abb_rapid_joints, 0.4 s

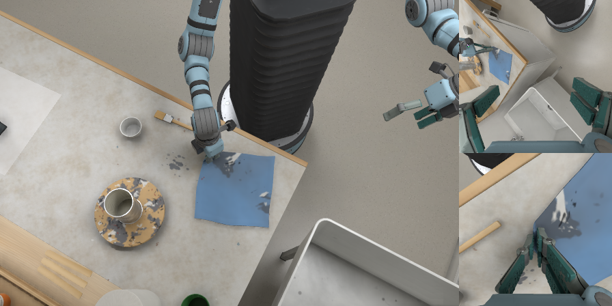R joints 25 26 77 24 -102 68, 415 -374 920, 2 0 -100, 96 28 2, 5. L joints 68 0 46 33 -114 8, 539 98 1137, -5 -50 -87, 9 86 -50, 120. Torso joints 480. Camera 800 -428 1998, -33 10 -94, 28 96 0
T_ROB_R: MoveAbsJ [24.5,25.9,77.3,24.4,-101.7,67.9], vmax, fine, tool0;
T_ROB_R: g_MoveTo 4.7;
T_ROB_L: MoveAbsJ [67.8,-0.1,46.3,32.7,-113.5,7.5], vmax, fine, tool0;
T_ROB_L: g_MoveTo 120.0;
Set_torso [480.2];

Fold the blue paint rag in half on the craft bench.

T_ROB_R: MoveAbsJ [26.3,25.6,76.4,23.9,-103.0,67.0], vmax, fine, tool0;
T_ROB_R: g_MoveTo 0.0;
T_ROB_L: MoveAbsJ [68.1,-0.1,45.6,32.6,-113.2,7.3], vmax, fine, tool0;
